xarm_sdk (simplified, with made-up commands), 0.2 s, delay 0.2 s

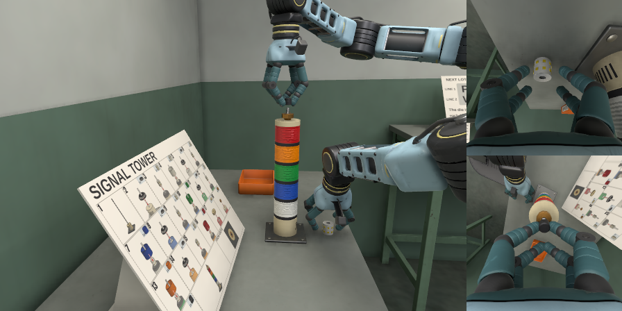R 532 -138 337, 0 0 -100, 92 39 0, 9, tips 18 -12 130, 19 13 131, -19 5 128, -19 -5 128. L 420 -146 30, 4 -50 -87, 100 8 0, 42, tips 19 29 131, 19 -29 131, -19 -29 131, -19 29 131. Base. Camera 551 650 407, 13 -96 -25, -99 -13 -2
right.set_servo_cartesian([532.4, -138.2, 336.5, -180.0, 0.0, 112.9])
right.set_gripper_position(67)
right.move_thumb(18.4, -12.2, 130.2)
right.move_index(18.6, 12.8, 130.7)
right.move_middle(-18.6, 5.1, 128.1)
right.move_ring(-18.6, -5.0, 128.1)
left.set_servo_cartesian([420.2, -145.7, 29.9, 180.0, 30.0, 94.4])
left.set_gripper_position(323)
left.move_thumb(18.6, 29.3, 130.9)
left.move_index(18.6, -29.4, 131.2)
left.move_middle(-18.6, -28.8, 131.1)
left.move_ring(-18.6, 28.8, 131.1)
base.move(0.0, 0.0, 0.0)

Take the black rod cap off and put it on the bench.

right.set_servo_cartesian([533.5, -143.0, 349.2, -180.4, -0.2, 112.4])
right.set_gripper_position(0)
right.move_thumb(18.4, 3.8, 123.2)
right.move_index(18.6, -13.2, 116.7)
right.move_middle(-18.6, -11.9, 118.1)
right.move_ring(-18.6, 12.0, 118.2)
left.set_servo_cartesian([420.2, -145.7, 30.0, 180.0, 30.0, 94.4])
left.set_gripper_position(324)
left.move_thumb(18.6, 29.5, 130.9)
left.move_index(18.6, -29.2, 131.3)
left.move_middle(-18.6, -28.5, 131.5)
left.move_ring(-18.6, 28.5, 131.4)
base.move(0.0, -0.1, 0.0)
